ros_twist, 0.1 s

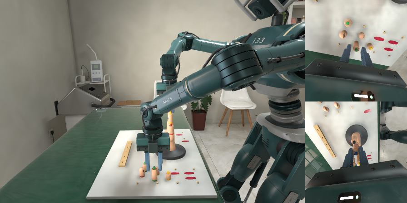R 445 -9 214, 0 1 -100, -100 -1 0, 17. L 512 204 67, 0 0 -100, -100 -3 0, 30. Base. Camera 478 810 452, 5 -97 -24, -100 -4 -4

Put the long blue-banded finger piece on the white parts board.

right_twist: {linear: {x: -0.013, y: -0.025, z: 0.132}, angular: {x: 0.00, y: 0.00, z: 0.00}}
right_gripper: {position: 0.010}
left_twist: {linear: {x: -0.035, y: -0.036, z: 0.191}, angular: {x: 0.00, y: 0.00, z: 0.00}}
left_gripper: {position: 0.030}
cmd_vel: {linear: {x: 0.000, y: 0.000}, angular: {z: 0.00}}
